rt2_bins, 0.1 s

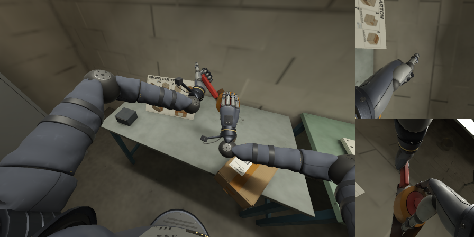R 618 -149 1126, 97 -18 -19, 23 23 95, 96, tips 15 -18 121, 21 103 125, 4 101 126, -12 99 122, -28 97 106. L 703 -61 1269, 52 -64 56, -85 -35 39, 0, tips 64 -95 80, 22 -50 72, 5 -50 73, -12 -46 71, -29 -47 71. Base. Head 9 47. Camera 130 12 1514, 67 11 -73, 16 -99 0

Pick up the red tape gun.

0 128 128 128 128 128 128 0 128 127 127 128 129 127 128 129 128 128 129 128 128 129 127 128 128 128 128 128 128 255 128 128 128 128 128 128 128 128 128 128 128 128 128 128 128 128 128 128 128 128
